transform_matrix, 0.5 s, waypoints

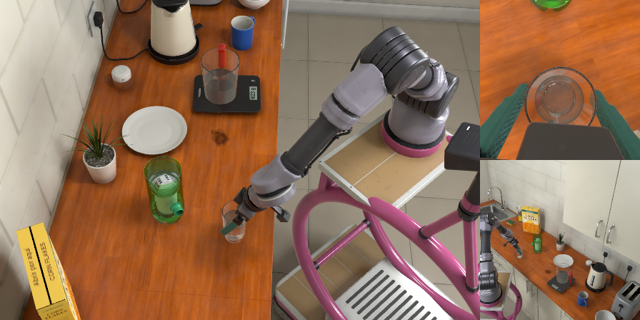R 341 493 83, 40 14 -91, 34 -94 0, 80. Camera -321 1084 1440, 46 -42 -78, -66 -75 2
matrix: 0.850 0.344 0.399 0.341 0.312 -0.939 0.144 0.493 0.424 0.002 -0.906 0.083; gripper: 0.080

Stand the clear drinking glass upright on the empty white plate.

matrix: 0.850 0.345 0.399 0.345 0.313 -0.939 0.146 0.495 0.425 0.000 -0.905 0.073
